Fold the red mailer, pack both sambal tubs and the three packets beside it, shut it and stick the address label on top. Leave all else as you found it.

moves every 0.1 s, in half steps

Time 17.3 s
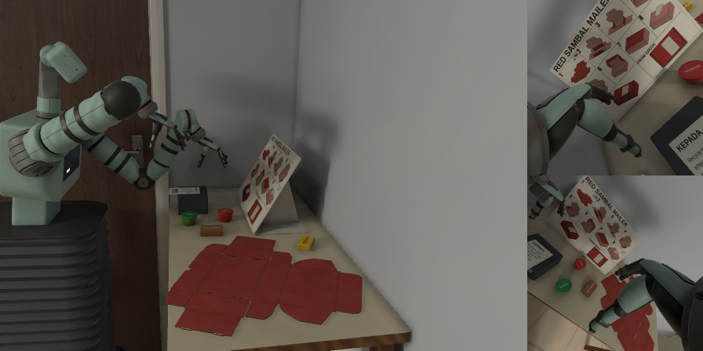C517 R425582591500600500599500516080t513490603i518589604m503589605e416536514 L452616664500600500401500485081t513510603i518411604m503410605e386630658

R498498499 L498496499
E490502
E467508
E440514
E426518
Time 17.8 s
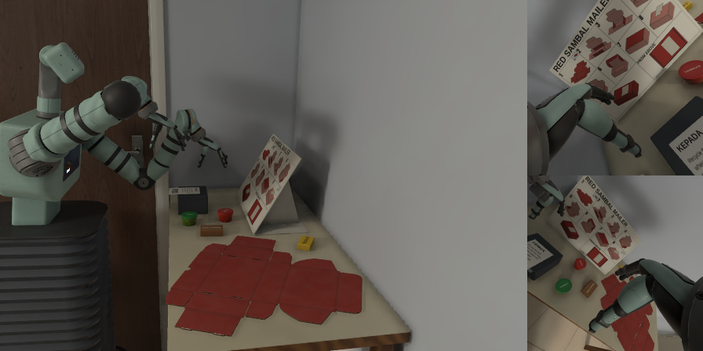C517 R425582591500600500599500516080t513490603i518589604m503589605e416536514 L452616664500600500401500485081t513510603i518411604m503410605e386630658

L496496499 E435516
hold
hold
hold
hold
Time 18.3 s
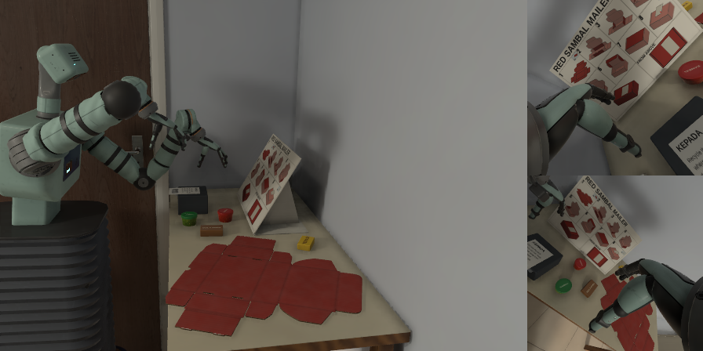C517 R425582591500600500599500516080t513490603i518589604m503589605e416536514 L452616664500600500401500485081t513510603i518411604m503410605e386630658

hold
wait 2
R496494499 L496492499
R496482499e488474498 L496480499e499484490
R494466499500500498500e476446497 L496464499500500498500e496466481
R492450497e472434496 L494450497e495450477
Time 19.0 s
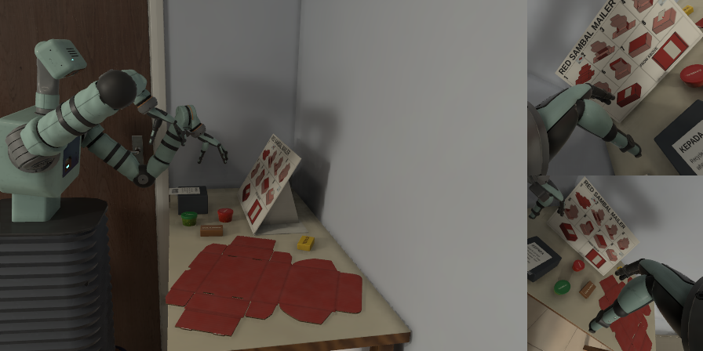C517 R425577591501600500599499515080t513490603i518589604m503589605e413530514 L452610664500600500401500485081t513510603i518411604m503410605e386626655

R492444497e472434496 L492444497e500444474
R498448500e478442499 L496446497e499444480
R502454500e482450500 L500454500e496448485
R502460500e486454500 L500460500e493452491
R500462500e486454500 L500462500e491454491
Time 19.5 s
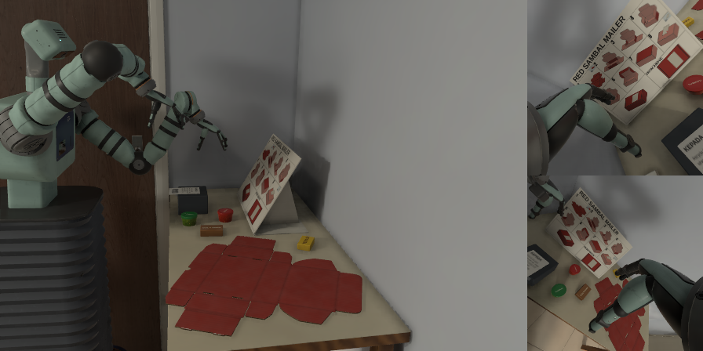C517 R425564591500600500599500516080t513490603i518589604m503589605e406513513 L452598664500600500401500485081t513510603i518411604m503410605e385611649

R498460500e488454500 L498460500e494452487
R498460500e488452500 L496458499e495452481
R498466500e490456503 L496466499e493454479
R500480498e494466503 L498480498e491466479
Re498484502 L500494500e496484483
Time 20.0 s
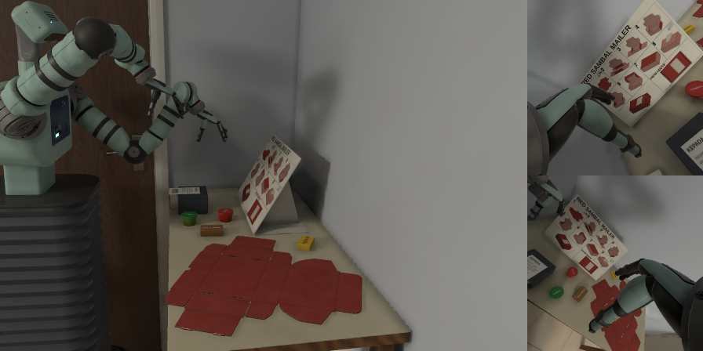C517 R425556591501600500599499516080t513490603i518589604m503589605e403501513 L452590664500600500401500485081t513510603i518411604m503410605e383599643

R500500500500500502500 L500500500500500502500e501496492
hold
R498494500
hold
L485508492500510498500e487516508
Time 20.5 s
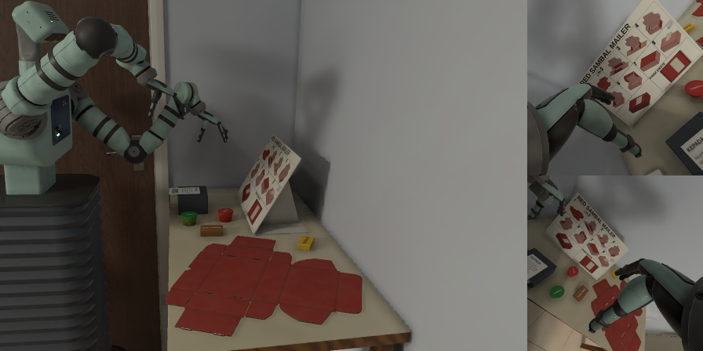C517 R425557591500600500599500516080t513490603i518589604m503589605e403501514 L452591663500600500401500486081t513510603i518411604m503410605e384599642

L463538477499530496500e458548529
L448560467499546494500e433566549
L444566464499552494500e423564564
L445566462497554495500e419552574
L447568462496554497500e421540578
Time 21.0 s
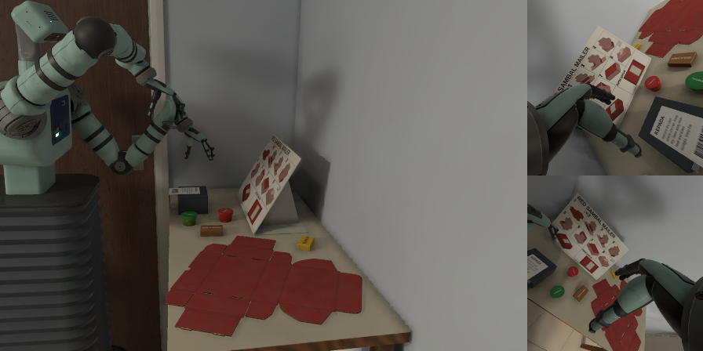C517 R425557591500600500599500516080t513490603i518589604m503589605e403501513 L439608654505600499404505529081t513510603i518411604m503410605e366614654

L447568462494552497500e423532562
L445570462495554495500e427530532
L447566462497552495500e434522527
L448560465497548495500e442516522
L457548472496538497500
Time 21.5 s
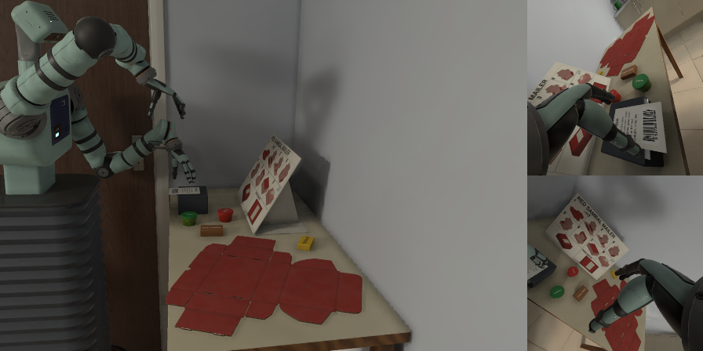C517 R425557591500600500599500516080t513490603i518589604m503589605e403501513 L426626644507600494428509568081t513510603i518411604m503410605e346621664

L474530484498524498500
L487514492498512500500
hold
hold
hold
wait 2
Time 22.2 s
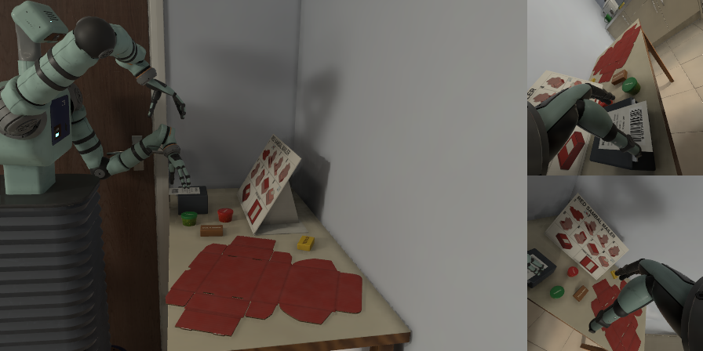C517 R425557591500600500599500516080t513490603i518589604m503589605e403501514 L423629642507599493433510574081t513510603i518411604m503410605e343622664

hold
L496494497
hold
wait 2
R498498500
R493502505504500503500
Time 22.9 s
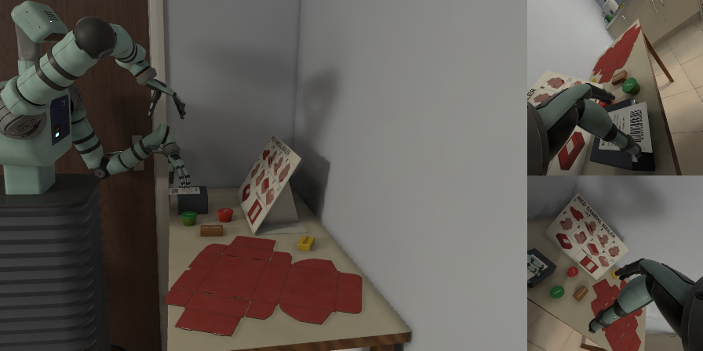C517 R425557591500600500599500516080t513490603i518589604m503589605e403501514 L423629642507599493433510574081t513510603i518411604m503410605e343622664

R488510514509500509500
R480520526514500518500
R471526536521500525500
R461530547528502534500
R450532556532504543500
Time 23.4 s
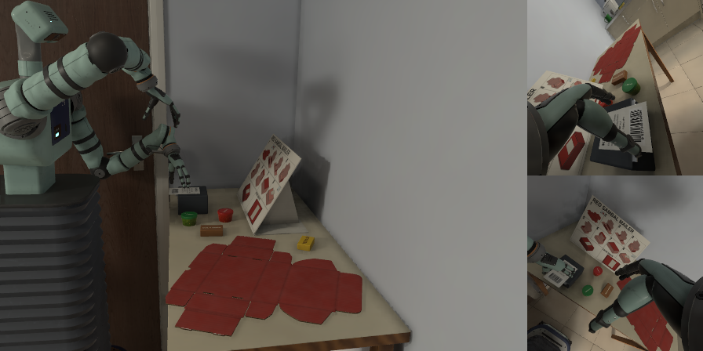C517 R417564602476595518596521516080t513490603i518589604m503590605e409509515 L423629642507599493433510574081t513510603i518411604m503410605e343622664

R441528563539508554500
R436518568544512565500e538588505
R434502572548516575500e534598503
R438484570553522586500e530616504
R451462564553528596500e523634497
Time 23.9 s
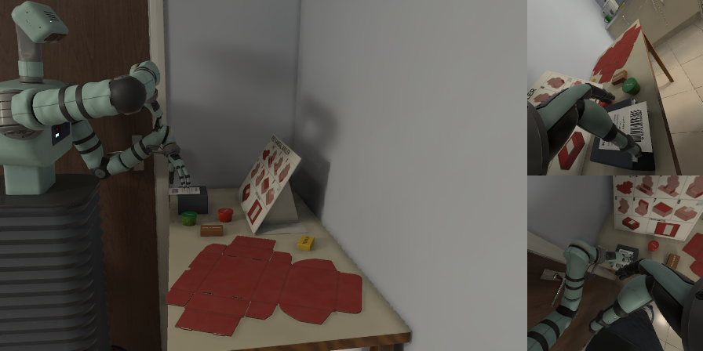C517 R398563622431545557566572523080t513490603i518589604m503590605e418533518 L423629642507599493433510574081t513510603i518411604m503410605e343622665

R473438551554532608500
R503420535556536621500
R527406512560536633500e480660487
R534398487564532636500e468638480
R545404464560528633500e461614476
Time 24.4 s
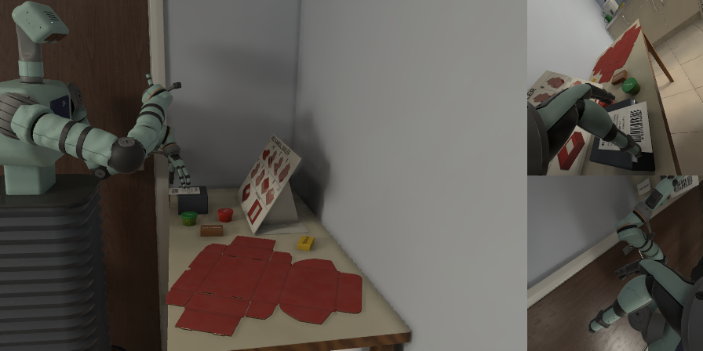C517 R404536627467437571477578558080t513490603i518589604m503590605e416571516 L423629642507599493433510574081t513510603i518411604m503410605e343622665

R566426446556524633500e457598478
R590460434550524636500
R609504424544524639500
R610546420538524638500
R600588419532524638500e434580481
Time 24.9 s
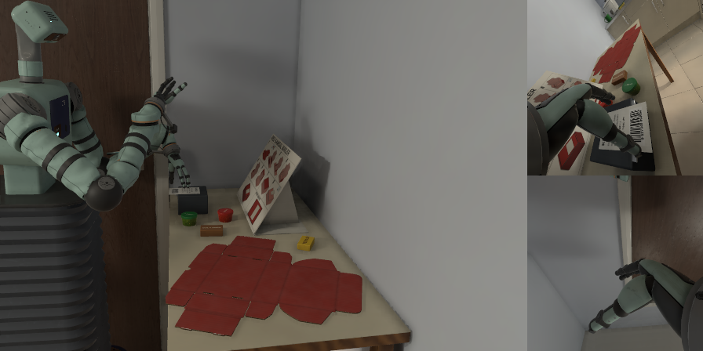C517 R435536608574445539447489584080t513490603i518589604m503590605e403593508 L423629642507599493433510574081t513510603i518411604m503410605e343622664

R577620422524522633500e429576484
R548642430519520626500e429568486
R519656432514522621500e429560486
R503670422512524619500e419558487
R488678410513528615500e409558486
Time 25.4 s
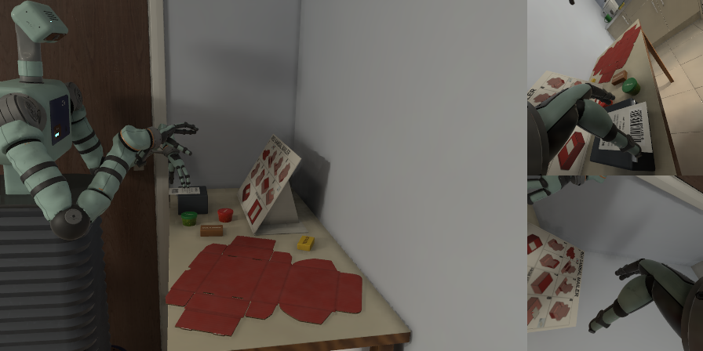C517 R445582587587545519509447584080t513490603i518589604m503590605e383611503 L423629642507599493433510574081t513510603i518411604m503410605e343622664

R468672407511532609500e405550489
R447652412511530598500e408540491
R434628422506526586500e416530495
R430604434504524573500e428522496
R433582446502520561500e438516498
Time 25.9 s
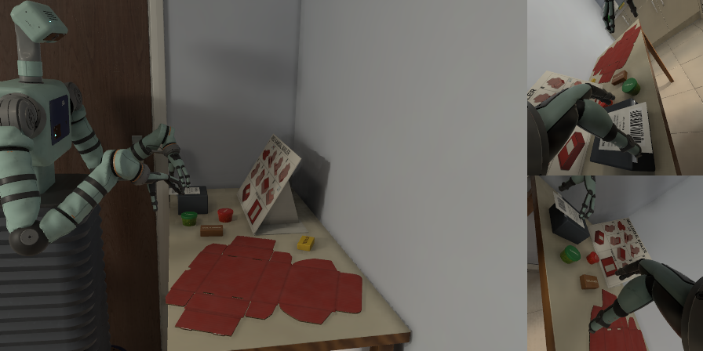C517 R429620565531595509564473571080t513490603i518589604m503590605e359621499 L423629642507599493433510574081t513510603i518411604m503410605e343622664

R440562455500514546500e450510499
R452542467499510534500e464508499
R467524479501508524500e478504501
R483510490
R493502495499502504500
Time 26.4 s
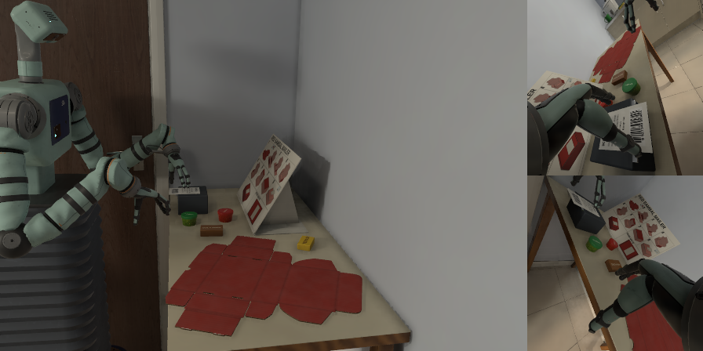C517 R419629558509599508574488566080t513490603i518589604m503590605e349623498 L423629642507599493433510574081t513510603i518411604m503410605e343622664

R496500499498500502500
R498498500
R500496500500500500500
B501498500
B504492498
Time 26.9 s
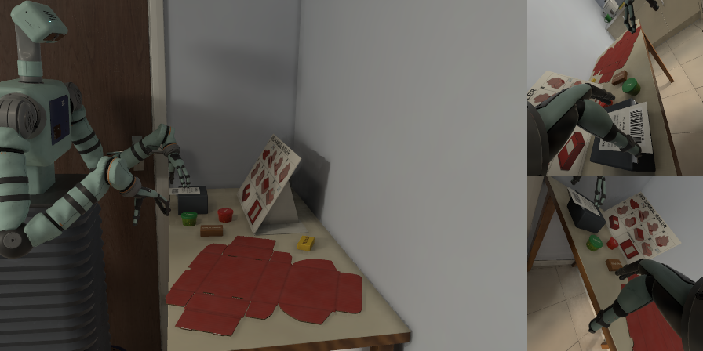C517 R419629558508599507574489566080t513490603i518589604m503590605e350623498 L423629642507599492433510574081t513510603i518411604m503410605e343622664

B510483495
B516473491
B521464489
B525456487
B528450485
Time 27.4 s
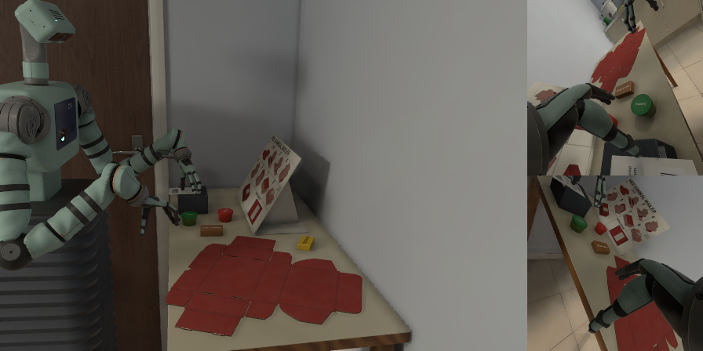C517 R432629537508599507577489563080t513490603i518589604m503590605e359623482 L439629621507599492436510577081t513510603i518411604m503410605e358622649

B530446483
B531444483
B531443483
B530445484
B529450485
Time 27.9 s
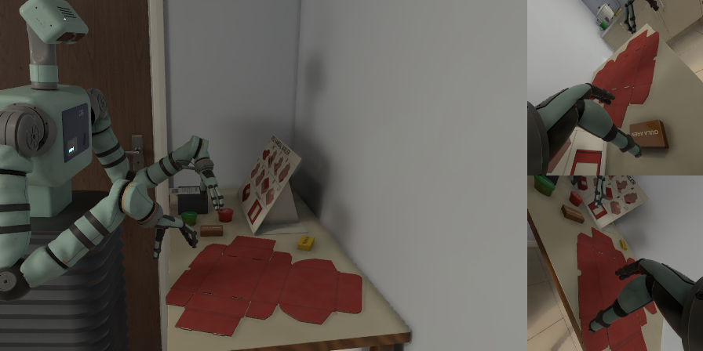C517 R449629502509599507581489558080t513490603i518589604m503590605e373623453 L462629585506599492441510580081t513510603i518411604m503410605e382622619

B526456486
B521462488
B516471491
B511481495
B505491498
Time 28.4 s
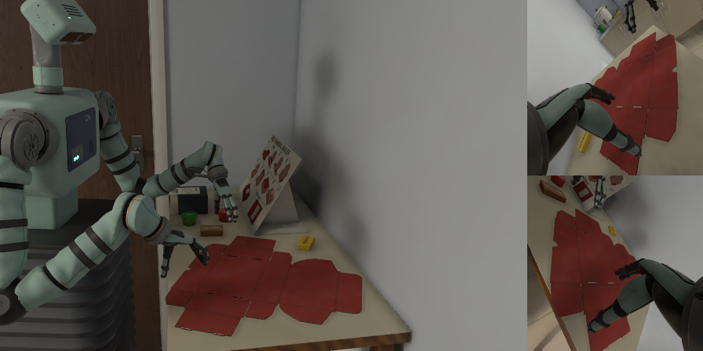C517 R458629483509599506582489556080t513490603i518589604m503590605e381623435 L474629565506600492444510582081t513510603i518411604m503410605e397622600

hold
hold
hold
hold
hold
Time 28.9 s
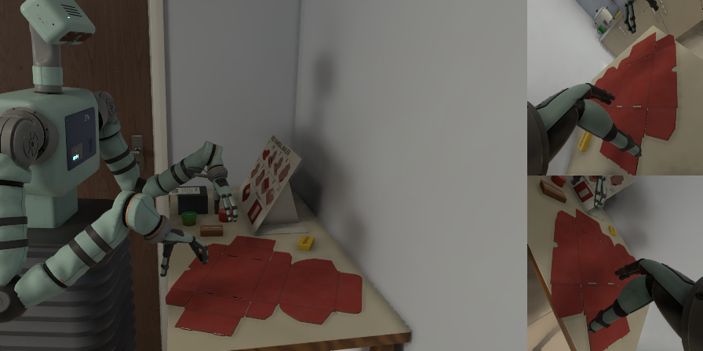C517 R458629484509599506582489556080t513490603i518589604m503590605e381623434 L473629566506599492444510582081t513510603i518411604m503410605e397622599

hold
hold
hold
hold
hold
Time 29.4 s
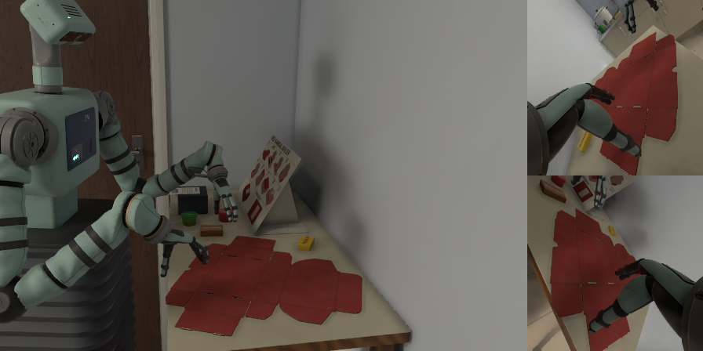C517 R458629484509599506582489556080t513490603i518589604m503590605e381623434 L473629566506599492444510582081t513510603i518411604m503410605e397622599

Lm500503500
Li498500500m500520498
Li496500500m500543483
Li496500500m501548463
Li497500500m502532462
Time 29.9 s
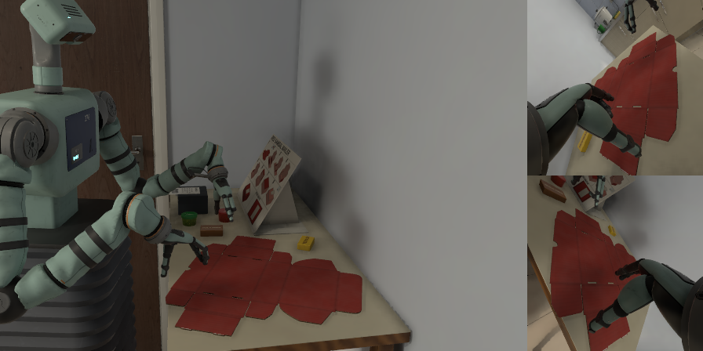C517 R458629483509599506582489556080t513490603i518589604m503590605e381623434 L473629566506599492444510582064t513510603i514411604m504457582e397622599

Lm502513475
hold
Lm500501495
hold
Rm500497500
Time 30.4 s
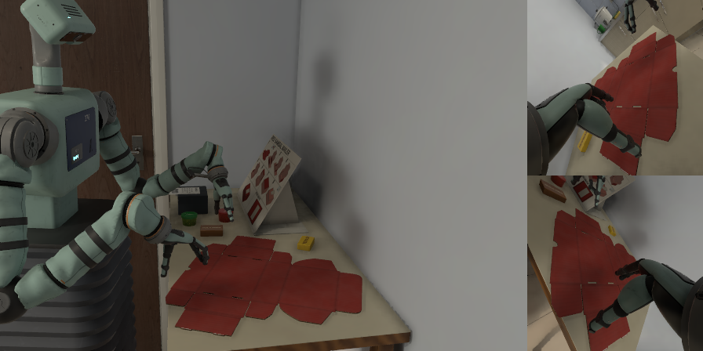C517 R458629483509599506582489556080t513490603i518589604m503590605e381623434 L473629566506599492444510582061t513511603i513411604m505463563e397622599

Ri498500500m500480498 Lm500500499
Ri496500500m500457484
Ri495500500m501452463
Rm502468462
Rm502487474
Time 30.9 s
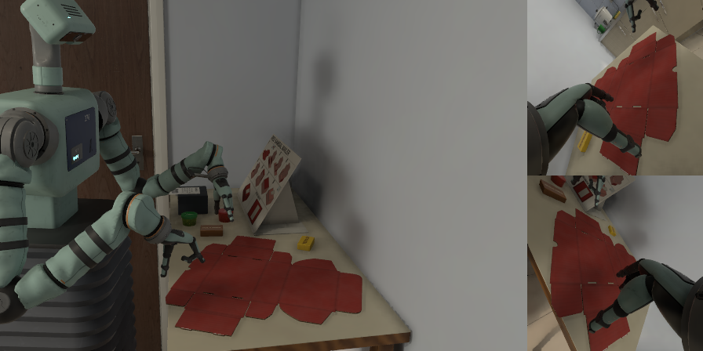C517 R458629483509599506582489556061t513490603i513588604m505538570e381623434 L473629566506599492444510582061t513511603i513411604m505463562e397622599

hold
Rm500499495
Rt500501501i500498501 Lt500499500i500501500
Rt500507501i500493500 Lt500493501i500507501
Rt500510499i500488494 Lt500490499i499511496
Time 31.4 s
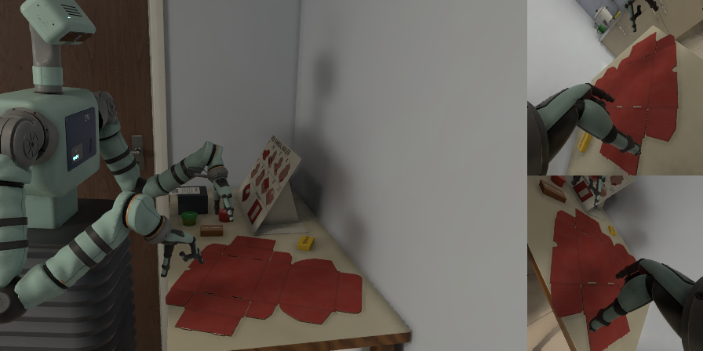C517 R458629483509599506582489556055t513492604i513582605m505537563e381623434 L473629566506599492444510582055t513507604i513416605m505463562e397622599

Rt500512494i500488490 Lt500487494i500515489
Ri500489487 Lt500487488i500513487
Ri500498494 Lt500489489i500506494
Rt497500492i500497495 Lt500491498i500506499m500500499
Lt500500497i500501498m501500500
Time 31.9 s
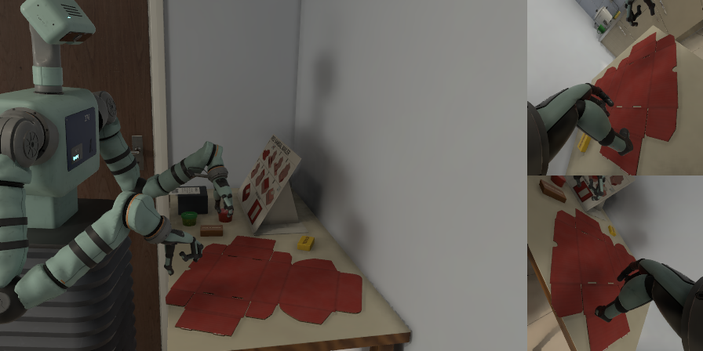C517 R458629483509599506582489556033t514508602i513570593m505537562e381623434 L473629566506599492444510582029t513489595i513432594m505463562e397622599

Rt499500487 Lt500498499i500502499m500500499
Lt500491497i501508498m500500498
Rt500503495 Lt500501498i500499499m500500501
Rt500501501i500497500 Lt500503499m500500501
Rt500499500i500500501 Lt500505498
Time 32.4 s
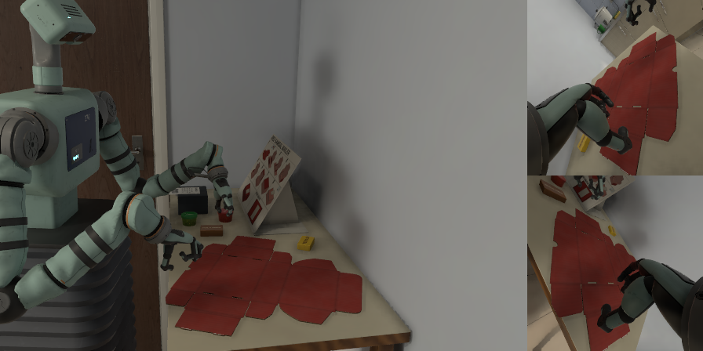C517 R458629483509599506582489556030t513509593i513567591m505537562e381623434 L473629566506599492444510582029t513489592i513433592m505463562e397622599

Rt500501499i500501500
R498500500 L498500500
R496530498 L500530500
R494570498 L500570500e472510496
R494590496 L500592500500502500500e468510498
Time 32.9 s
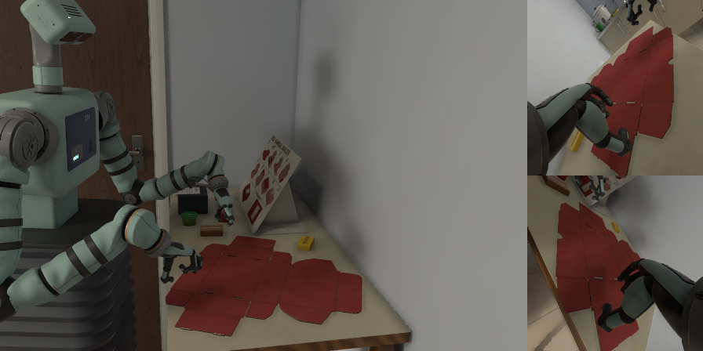C517 R457640483508599506582490556030t513510591i513569591m505537562e376623434 L474639566506599492444510582030t513490591i513432592m505463562e394623598

R498590494 L500594500e474508496
R500572496 L500576500e482502506
R500550500 L498552500e488500508
R500528504 L498528498
R500514506 L498514494
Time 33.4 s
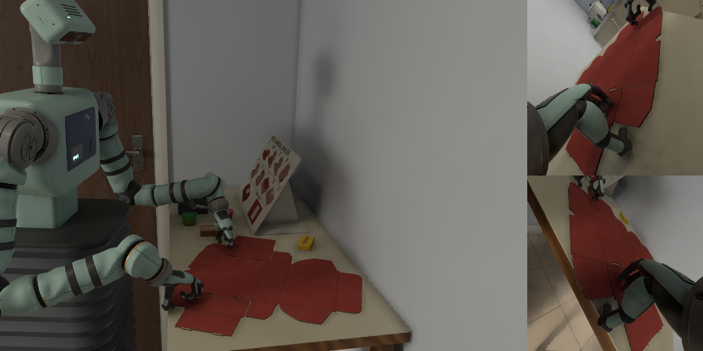C517 R458655483509599506582490556030t513510591i513569591m505537562e370624436 L474655566505599491445510583030t513490591i513432592m505463562e390624599

R500506512 L496504488
R502504518 L494504482
R504504518 L496504482
R504504516 L498504486
R504502514t504501500 L500502486t504500500
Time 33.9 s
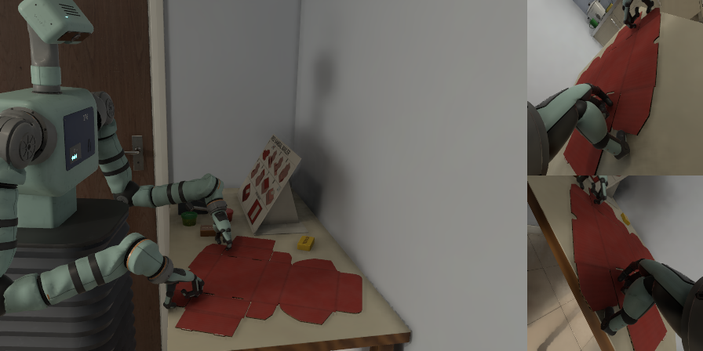C517 R458655486509599505582490556032t507508591i513569591m505537562e371624438 L473655563506600492445510583031t508491591i513432592m505463562e390625597

Rt507502500 L500502488
R504496510502502500500 L500496490t507498500
R502486508t509503499 L500486490t508497500
R502476510t510504499 L500474490t510496500
R502466514t510505498 L498464486t510496499
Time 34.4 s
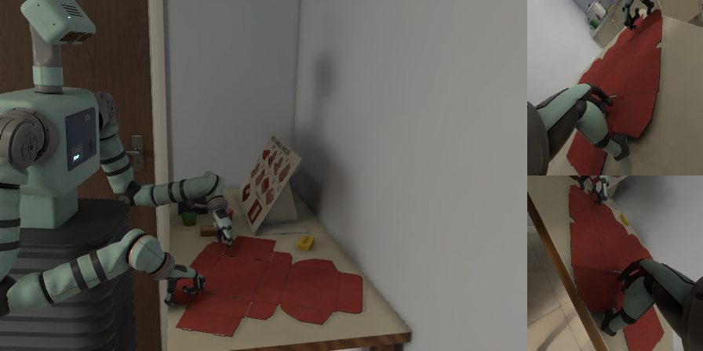C517 R459652486508600505582490556033t508507592i513569591m505537562e372625439 L474652562506600492445510583033t508493592i513432592m505463562e390624598

R502458520t511505498 L494460480t511495498
R504458526t512506497 L492460474t511494497e506502488
R502470512t512506497 L496472490t512493497
R498488488t513506497 L502492514t513493497
R496512472 L506512528
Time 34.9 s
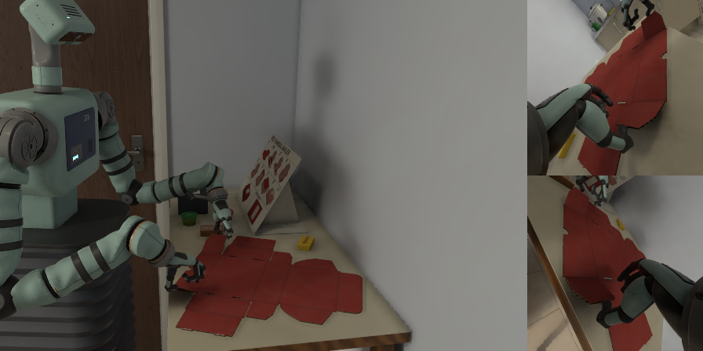C517 R459646486508599506582490556027t518514590i513569591m505537562e375625439 L474646563505600492445510583027t517487590i513432592m505463562e392624599

R492528468t506501498 L504524530t506499498
R492534480t497497500 L500532520t497503501
R494534494t494496501 L496536504t494504502
R498526502t493496501 L498528498t493504502
R500512502t495497501 L500514498
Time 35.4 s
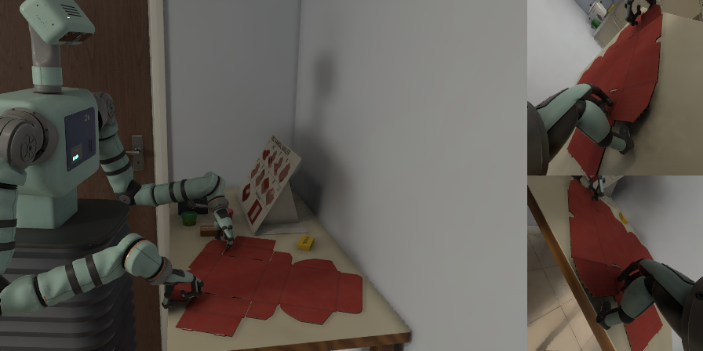C517 R458654483509599506583490555029t516512590i513569591m505537562e371624436 L474654566506599491445510583029t515489591i513432592m505463562e390624599

R498502502 Lt498501500
hold
R498498500 L498498500
hold
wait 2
R498494500
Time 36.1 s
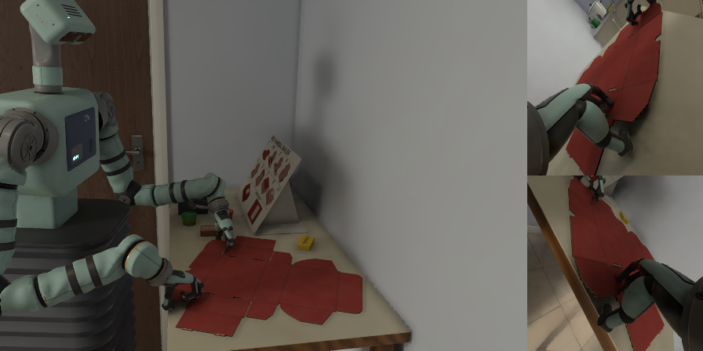C517 R458655483509599506583490555030t513510591i513569591m505537562e370624437 L474655565506599491445510583030t513490591i513432592m505463562e390624599

Re498502506
hold
R498496500
hold
hold
R498500500 L498500498
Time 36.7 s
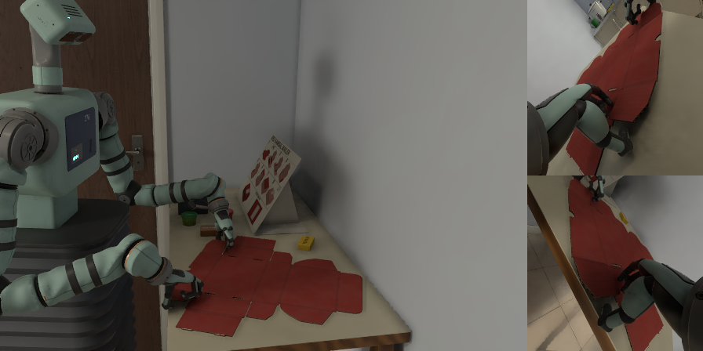C517 R458654483509599506583490555030t513510591i513569591m505537562e370624437 L474655565506599491445510583030t513490591i513432592m505463562e390624599

R500502502 L498502494
R502502510 L496502486
R504498520 L494502478
R504496524 L494502476
R502494522 L494498476
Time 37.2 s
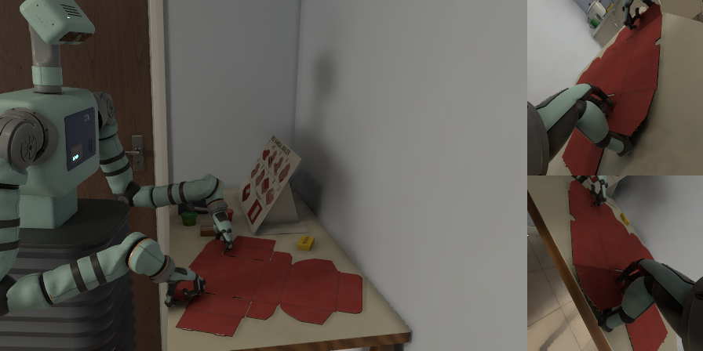C517 R459655487509599506583490555030t513510591i513569591m505537562e372625440 L474655561506600492445510583030t512490591i513432592m505463562e390625597

R502478518 L494480480e502496512
R500460514 L496462486e508492522
R500458514 L494460486
R502464516 L492464484
R504468522 L492464476
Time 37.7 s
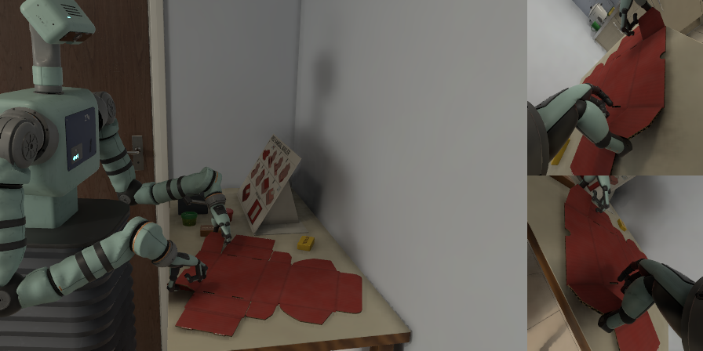C517 R459647491509599506583490555031t512510591i513569591m505537562e375626443 L473648557506599492445510583030t513490591i513432592m505463562e391624599

R506468530 L490466466
R508474544t501501499 L488474452
R510484558500502500500e540502516 L486486442500498500500e504504480
R510502558500512500500t502501499e540498504 L488502442500488500500t501500499e500502490
R512518548500522500500e528500510 L492516446500478500500e496502496
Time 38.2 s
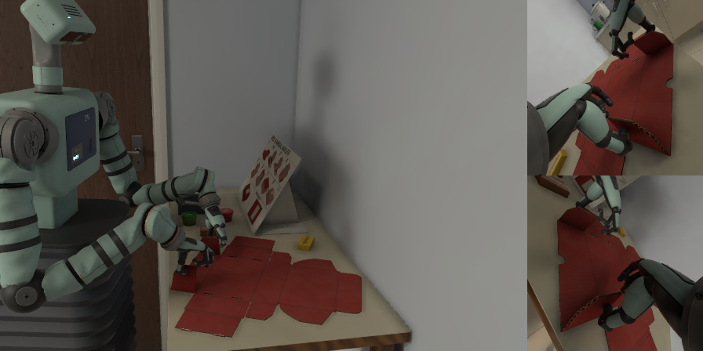C517 R462644505509600505586490550029t513511591i513569591m505537562e383627448 L470644543506600492440510579030t513490591i513432592m505463562e393624596

R510528536500526500500e516500514 L494528458500474498500e488504496
R508536526500526500500e508502512 L496538474500474498500e484506494
R502534514500520498500t500499500e502500504 L498534488498480500500e482506492
R500526506500512498500e500500496 L498528496498486500500e484506492
R500516502502508500500e504498492 L498518500500492500500e490502500
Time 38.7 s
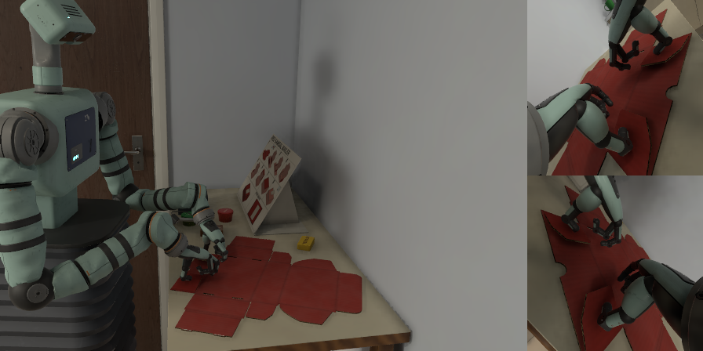C517 R464653510510599503594490533030t514511591i513569591m505537562e386627451 L470653538507599493426510566030t513489591i513432592m505463562e390625594

R500508500t499499500e508498490 L498508500e500498508
Rt499499500e506498492 L498504500500498498500t500501500e500498508
Lt500502500
L500504500500500500500
Rt500498500
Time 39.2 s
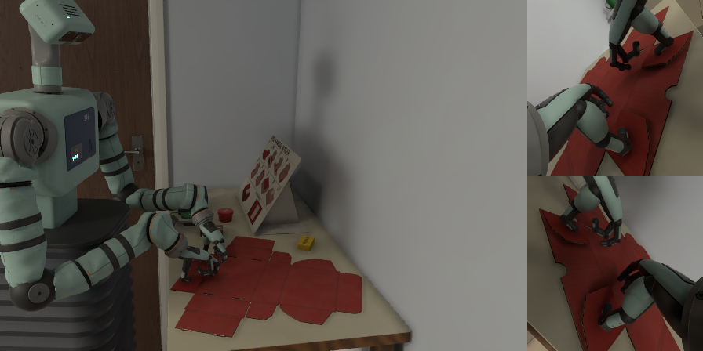C517 R464653510509599504594490532030t513511591i513569591m505537562e387626449 L470653538508599494425510566029t513489590i513432592m505463562e390625595

R500496496500496500500 L500498500500504500500
R496472492500476500500 L494474500500522500500t501503500
R492448484500454498500 L492450506498542500500
R482452458500444498500 L496454538498552500500
R474470436500444502500t500502500i500497500 L500470568502556500500t500498500i500503500
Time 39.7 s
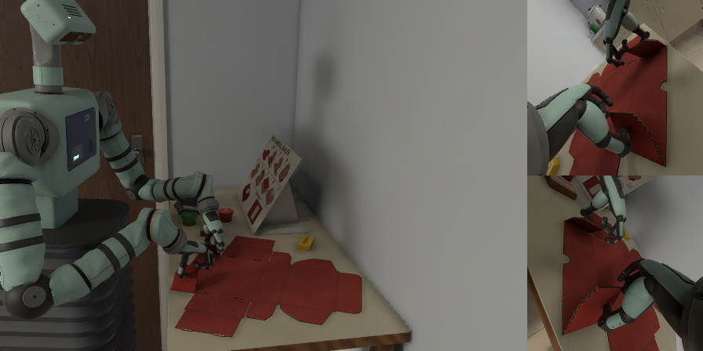C517 R462645503509599506578490561031t513509591i513569591m505537562e392622436 L469646543505600492449510585031t513491591i513432592m505463562e397621605

R466484450492446510500t501508499i501492500 L488482562510554504500t501491500i501508500e542456566
R462492474486452516500t500505500i500495500 L474490540518548508500t500495500i501505500e538464540
R474494490490470512500t501505500i501495500 L480494520514530506500i501505500
Rt500503500i500499500 L492496508504512504500t500497500i500500499
R496498500500496502500i500500501 L496496504500504502500
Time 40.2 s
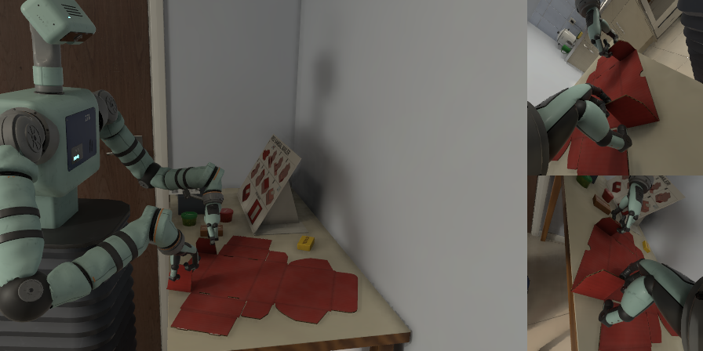C517 R456644498500600500559500581022t514515591i514563591m505537562e399613422 L466644550500600500475500597023t514485591i514437592m505463562e404613615

Ri500501500 Li499500500
Rt501502500 L498498500t500497499
Rt501502500
Rt501503500 Lt500497500
Rt500503500 Lt501497500
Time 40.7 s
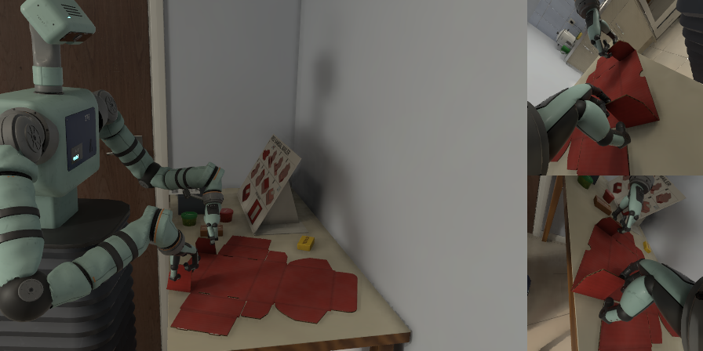C517 R456644498500600500558500581018t514519591i514564591m505537562e399612421 L465644551500600500475500597018t514481590i513437592m505463562e404613615

Rt500503500
hold
Lt500498500
Rt500501500 Lt500499500
Rt500498500i500498500 Lt500501500i501504499
Rt500501499i501494499m500500498 Lt500497498i501508497m500500497
Rt500506497i501490497m500500497 Lt500493497i502511496
